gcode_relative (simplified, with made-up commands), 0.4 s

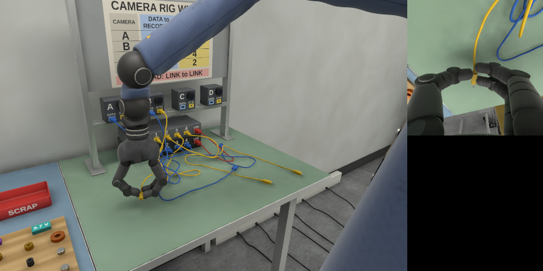R 705 134 841, -7 3 -100, -39 -92 0, 3, tips 0 -16 158, 15 8 160, -15 13 160. Base. Camera 63 336 1296, 78 -50 -38, -53 -85 2

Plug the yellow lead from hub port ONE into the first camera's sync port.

G91 G1 X9.4 Y-4.2 Z50.6 A-1.9 B1.1 C-23.2 S0.0
